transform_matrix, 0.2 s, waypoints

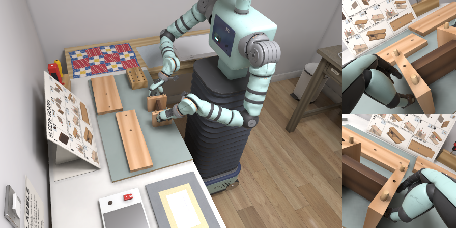R 398 -12 924, 4 39 -92, 100 -9 0, 23, tips 12 14 104, 13 64 105, 5 36 62. L 409 135 925, -4 -39 -92, -100 9 0, 24, tips 13 -14 104, 13 -64 105, 5 -37 62. Base. Camera 746 980 1867, -29 -65 -70, -93 36 5
right matrix: 0.084 0.996 0.038 0.398 0.918 -0.092 0.386 -0.012 0.388 0.003 -0.922 0.924; gripper: 0.023; thumb: 0.012 0.014 0.104; index: 0.013 0.064 0.105; middle: 0.005 0.036 0.062
left matrix: -0.082 -0.996 -0.040 0.409 -0.917 0.091 -0.388 0.135 0.390 0.005 -0.921 0.925; gripper: 0.024; thumb: 0.013 -0.014 0.104; index: 0.013 -0.064 0.105; middle: 0.005 -0.037 0.062
base: 0.000 0.000 0.000

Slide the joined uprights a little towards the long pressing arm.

right matrix: 0.084 0.996 0.039 0.399 0.918 -0.093 0.387 -0.011 0.389 0.003 -0.921 0.923; thumb: 0.013 0.014 0.104; index: 0.013 0.065 0.105; middle: 0.005 0.036 0.061
left matrix: -0.082 -0.996 -0.039 0.408 -0.916 0.091 -0.390 0.133 0.392 0.004 -0.920 0.925; thumb: 0.013 -0.013 0.104; index: 0.013 -0.065 0.105; middle: 0.005 -0.037 0.063
